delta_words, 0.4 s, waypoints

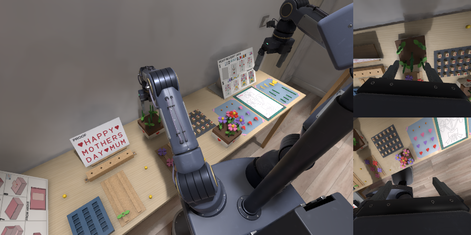R 419 402 710, 0 100 0, 95 0 30, 110. L -120 724 766, 0 100 0, 92 0 40, 70. Base. Camera 924, 3 73 69, 100 -4 0

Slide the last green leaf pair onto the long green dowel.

R right 0 tipaway 0 L left 2 up 23 near 9 B500500500
